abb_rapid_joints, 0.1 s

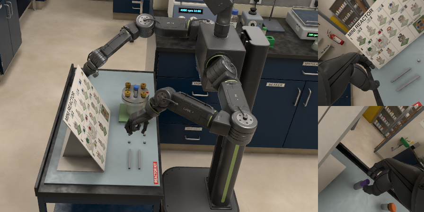R joints 91 13 -121 58 72 -42 63, 694 -83 91, 0 -1 -100, 100 1 0, 26, tips 13 20 105, 20 59 105, 5 59 105, -8 34 55, -18 33 50. L joints 126 101 -123 133 65 -65 37, 408 372 206, 0 0 -100, -100 0 0, 33, tips 12 -17 104, 20 -62 106, 5 -62 105, -8 -34 55, -18 -33 50. Torso joints 730. Base. Camera 452 1534 1146, -8 -82 -57, -100 4 8
T_ROB_R: MoveAbsJ [91.4,12.6,-120.8,58.3,71.9,-41.8,63.4], vmax, fine, tool0;
T_ROB_R: g_MoveTo 25.9;
T_ROB_R: Set_thumb [12.6,20.2,104.6];
T_ROB_R: Set_index [20.3,58.5,105.2];
T_ROB_R: Set_middle [5.5,58.8,105.5];
T_ROB_R: Set_ring [-8.2,34.3,55.2];
T_ROB_R: Set_little [-17.8,32.6,50.2];
T_ROB_L: MoveAbsJ [126.0,101.4,-123.4,132.5,65.1,-65.2,36.5], vmax, fine, tool0;
T_ROB_L: g_MoveTo 32.6;
T_ROB_L: Set_thumb [12.3,-16.7,104.2];
T_ROB_L: Set_index [20.2,-61.7,105.7];
T_ROB_L: Set_middle [4.9,-62.0,105.4];
T_ROB_L: Set_ring [-8.5,-33.6,55.3];
T_ROB_L: Set_little [-18.1,-32.6,49.8];
Set_torso [730.4];
Set_base [0.0,0.0,0.0];

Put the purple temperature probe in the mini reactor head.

T_ROB_R: MoveAbsJ [89.0,12.5,-119.3,57.0,69.6,-41.5,63.5], vmax, fine, tool0;
T_ROB_R: g_MoveTo 25.7;
T_ROB_R: Set_thumb [12.4,20.1,104.7];
T_ROB_R: Set_index [19.8,58.6,105.2];
T_ROB_R: Set_middle [5.5,58.4,105.0];
T_ROB_R: Set_ring [-8.2,34.3,54.7];
T_ROB_R: Set_little [-17.3,32.7,49.6];
T_ROB_L: MoveAbsJ [126.0,101.5,-123.3,132.6,65.2,-65.3,36.5], vmax, fine, tool0;
T_ROB_L: g_MoveTo 32.3;
T_ROB_L: Set_thumb [12.4,-16.3,104.2];
T_ROB_L: Set_index [20.1,-61.8,105.7];
T_ROB_L: Set_middle [4.9,-62.1,105.3];
T_ROB_L: Set_little [-18.0,-32.5,49.8];
Set_base [-0.2,0.0,0.0];
